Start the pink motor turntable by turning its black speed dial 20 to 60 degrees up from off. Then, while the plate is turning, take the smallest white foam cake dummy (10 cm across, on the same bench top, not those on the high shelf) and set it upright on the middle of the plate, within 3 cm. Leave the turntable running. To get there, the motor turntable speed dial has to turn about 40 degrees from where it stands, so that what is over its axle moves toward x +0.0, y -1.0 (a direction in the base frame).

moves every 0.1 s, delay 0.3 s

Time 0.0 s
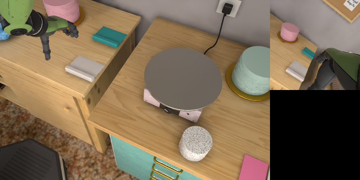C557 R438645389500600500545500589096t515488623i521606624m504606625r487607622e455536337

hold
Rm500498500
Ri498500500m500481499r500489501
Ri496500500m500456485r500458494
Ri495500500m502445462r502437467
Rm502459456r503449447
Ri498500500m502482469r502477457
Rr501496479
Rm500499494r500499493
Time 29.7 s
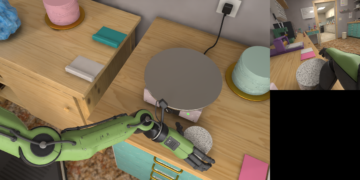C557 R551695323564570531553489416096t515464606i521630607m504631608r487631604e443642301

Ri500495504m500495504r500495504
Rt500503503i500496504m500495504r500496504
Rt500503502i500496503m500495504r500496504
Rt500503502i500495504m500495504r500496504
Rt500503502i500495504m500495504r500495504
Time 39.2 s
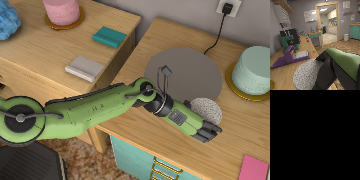C557 R551660330563570534557489418096t515483620i521601626m504591626r488592622e443610302

R497497526500492500500
R497499528501491500500
R498500528501491500500
R498500529500491500500
R498501530500491500500
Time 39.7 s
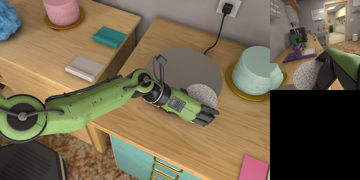C557 R549659343558570542567489427096t515483620i521601626m504591626r488592622e443612305

R497500530500491500500
R497501529500492499500
R497501529500492499500
R497502528500493500500
R498502527500494500500
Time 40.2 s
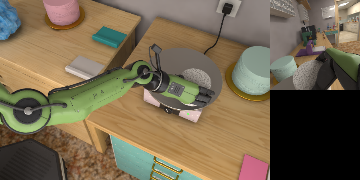C557 R548659357551570550577488437096t515483620i521601626m504591626r488592622e443614310

R499504525500494500500
R499504522501494500500
R498504519501495500500
R498504516500496500500
R499505514500497500500
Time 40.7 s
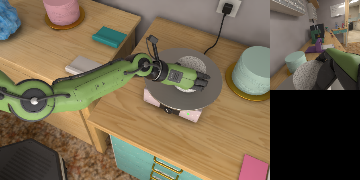C557 R547661372545570556584488447096t515483620i521601626m504591626r488592622e442617320

R499504512500497500500
R499505510500497500500
R500504507
R500504505500499500500
hold
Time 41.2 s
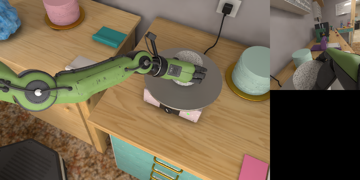C557 R547663379542570559587488452096t515483620i521601626m504591626r488592622e442618327

hold
hold
hold
hold
hold
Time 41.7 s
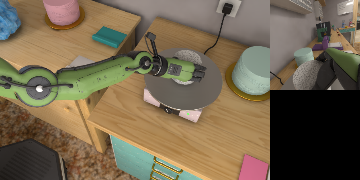C557 R547664381541570559588488454096t515483620i521601626m504591626r488592622e442618330

hold
hold
hold
hold
hold
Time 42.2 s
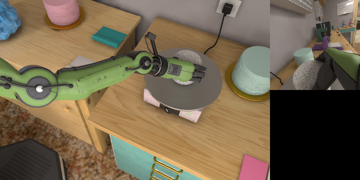C557 R547664381541570559588488454096t515483620i521601626m504591626r488592622e442618330

hold
hold
hold
hold
hold
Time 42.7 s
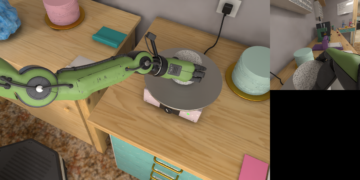C557 R547664381541570559588488454096t515483620i521601626m504591626r488592622e442618330

hold
hold
hold
hold
hold
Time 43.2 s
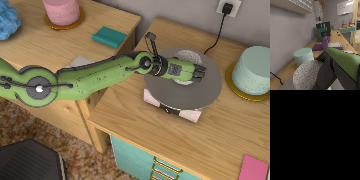C557 R547664381541570559588488454096t515483620i521601626m504591626r488592622e442618330

hold
hold
hold
hold
hold
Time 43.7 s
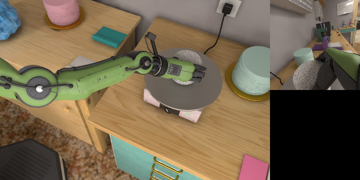C557 R547664381541570559588488454096t515483620i521601626m504591626r488592622e442618330

hold
R500502500
R500504499500499500500
R500505499
R500504500
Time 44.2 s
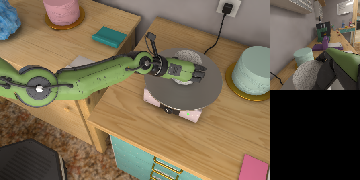C557 R547665381540570559588488454096t515483620i521601626m504591626r488592622e442618330

R500503500
R500503499
hold
hold
hold
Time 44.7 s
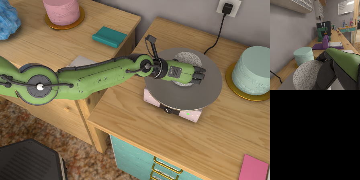C557 R547667381540570560588488455096t515483620i521601626m504591626r488592622e442618331

Rt500503501i500498501m500498500
Rt500501500i500499500m500499500
Rt500498499i500501500m500501500r500502500
Rt500497498i500503499m500502500r500503500
Rt500496498i500505498m500504500r500504500
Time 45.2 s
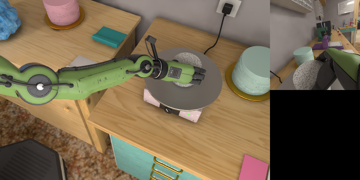C557 R547667381540570560588488455096t515483620i521601626m504592626r488592622e442618331

Rt501493496i500509496m500511500r500510500
Rt500488493i500517490m500526491r500524493
Rt497486490i500524484m500530485r500530485
Rt499491492i500517487
Ri500511491m500511491
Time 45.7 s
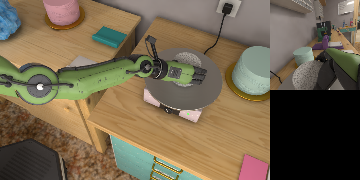C557 R547667381540570560588488455096t516474615i521611621m504605624r488605621e442618331

Rt502498497m500506495r500506495
hold
R499498500t500499499
R497493498
R496489496500502500500
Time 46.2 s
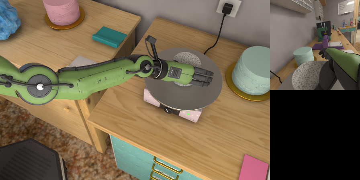C557 R547667381540570560588488455096t515464606i521630607m504629609r488630605e442618331

R494486495500503500500
R492484494500503500500
R491483492500503500500
R491482491500504500500
R489480490500506500500
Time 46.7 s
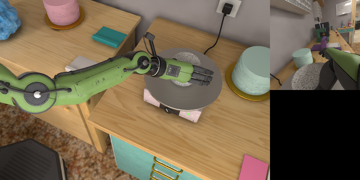C557 R545661378542570558587488451096t515464606i521630607m504630608r488630605e441619323

R488479489500507500500
R486479488500508500500
R485479487500509500500
R483479487500510500500
R483480487500512500500
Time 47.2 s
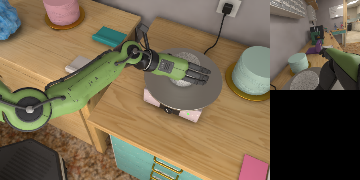C557 R539651372549570553581488442096t515464606i521630607m504630608r488630605e442616311

R482480487501514500500
R481480487500515500500
R480481486500515500500
R480481486500516500500
R479483485500516501500
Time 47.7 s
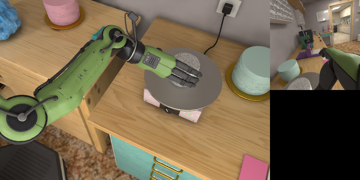C557 R530640364559569541566488425096t515464606i521630607m504630608r488630605e443610303

R479485485500515501500
R479487485500514500500
R480489486500513500500
R480490488499512501500
R481492489499510501500
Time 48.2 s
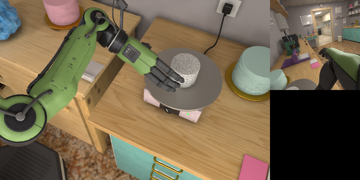C557 R521632357567569526545489412096t515464606i521630607m504630608r488630605e444608302

R483493491500509500500
R488495493500507500500
R494497496
hold
R500500500
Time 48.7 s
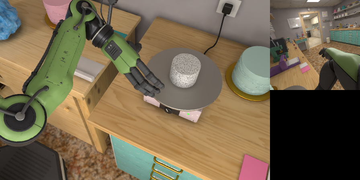C557 R511628351571569513528489405096t515464606i521630607m504630608r488630605e444608301

hold
hold
hold
hold
hold
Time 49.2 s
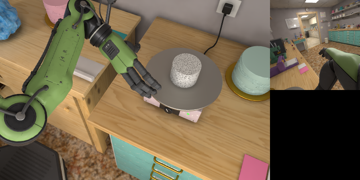C557 R510627350571569511527488404096t515464606i521630607m504630608r488630605e444608302

hold
hold
hold
hold
hold
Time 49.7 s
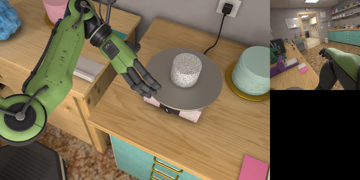C557 R510627350571569511527488404096t515464606i521630607m504630608r488630605e444608302

hold
hold
hold
hold
hold
